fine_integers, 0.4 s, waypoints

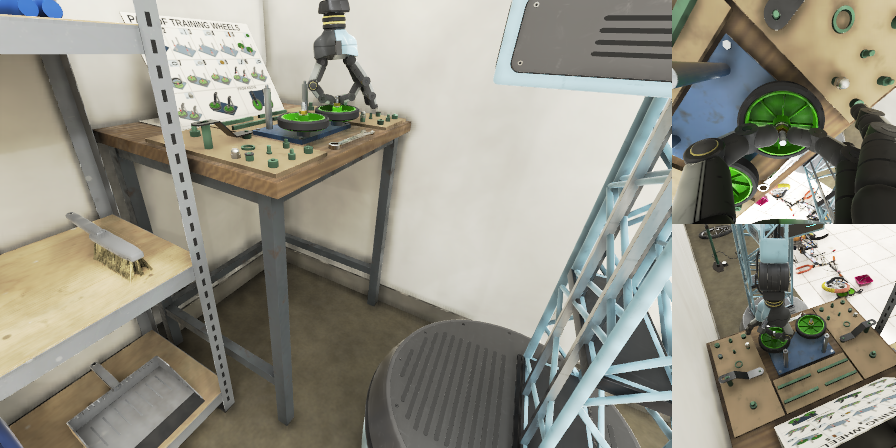R 594 -253 872, -7 -5 -100, -80 -60 8, 10, tips 0 -19 158, 30 95 176, 0 14 160, -30 96 176. Base. Camera 146 586 1012, 40 -78 -49, -88 -48 3
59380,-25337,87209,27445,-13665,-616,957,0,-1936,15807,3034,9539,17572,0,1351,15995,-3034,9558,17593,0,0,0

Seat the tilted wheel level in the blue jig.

59348,-25336,87102,25758,-16733,-747,0,0,-792,15194,3034,9440,17578,0,-550,14875,-3034,9573,17596,0,-5,-1
